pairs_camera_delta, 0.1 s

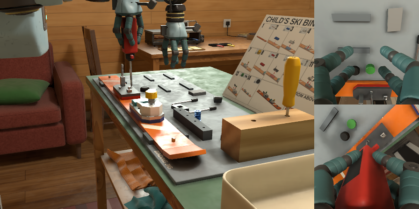R -86 -198 1058, 0 94 35, -40 32 -86, 14, tips 21 -15 128, 19 16 128, -19 17 129, -19 -19 130. L 59 -144 1152, 0 95 30, 34 28 -90, 39, tips 19 28 131, 19 -28 131, -19 -28 131, -19 28 131. Base. Camera 1140, 0 -95 -30

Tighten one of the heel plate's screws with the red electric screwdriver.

R: position x=+0 y=+11 z=+4 rotation rx=-0.2 ry=-0.1 rz=+0.3 grip=-14 thumb thumb_x=-2 thumb_y=+23 thumb_z=-12 index index_x=+0 index_y=-36 index_z=-24 middle middle_x=+0 middle_y=-39 middle_z=-26 ring ring_x=+0 ring_y=+41 ring_z=-27 | L: position x=+1 y=+1 z=+1 rotation rx=-0.1 ry=+0.0 rz=+0.1 grip=+1 thumb thumb_x=+0 thumb_y=+0 thumb_z=+0 index index_x=+0 index_y=-1 index_z=+0 middle middle_x=+0 middle_y=+0 middle_z=+0 ring ring_x=+0 ring_y=+0 ring_z=+0 | base forward=+0 left=+0 turn_left=+0.0
